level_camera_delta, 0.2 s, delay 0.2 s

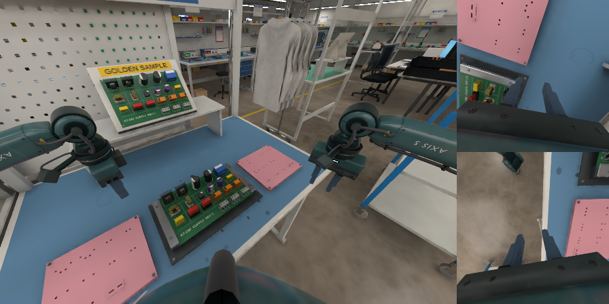R 278 360 297, 0 100 0, -76 0 65, 35. L -311 357 276, 0 100 0, -70 0 71, 40. Base. Camera 480, 0 63 78, 100 0 0

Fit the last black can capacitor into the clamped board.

R511500497500500499500 L500500500 B500500500
